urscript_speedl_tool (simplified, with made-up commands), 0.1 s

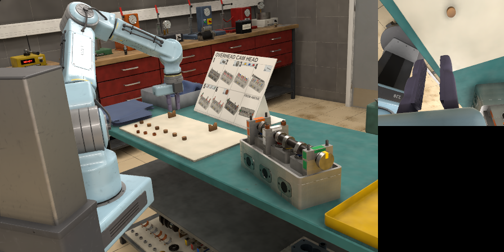R -81 382 1386, 0 100 0, 91 0 42, 20. Base. Camera 535, -3 32 95, 100 9 0

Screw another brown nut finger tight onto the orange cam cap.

speedl(in_tool([0.110, -0.026, 0.049, 0.03, 0.08, -0.66]), a=5)
rq_move(186)
set_base([0.000, 0.000, 0.00])
